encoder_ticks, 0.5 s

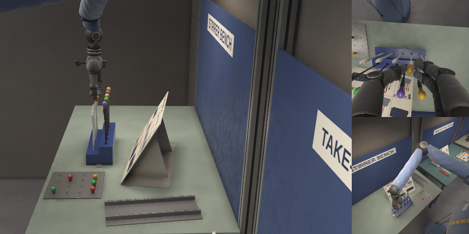R joints 104 7 -115 103 -65 9 111, 674 115 256, 0 0 -100, 29 96 0, 16, tips 0 -20 177, 15 18 178, -15 18 178. Torso joints 911. Base. Camera 268 -1819 866, 36 87 -34, 93 -37 3
3231,2132,745,3218,1307,2147,3316,16,0,-20,177,15,18,178,-15,18,178,911,0,0,2048

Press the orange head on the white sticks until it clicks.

3229,2140,742,3215,1309,2146,3306,16,0,-19,176,15,18,178,-15,18,178,911,0,0,2048
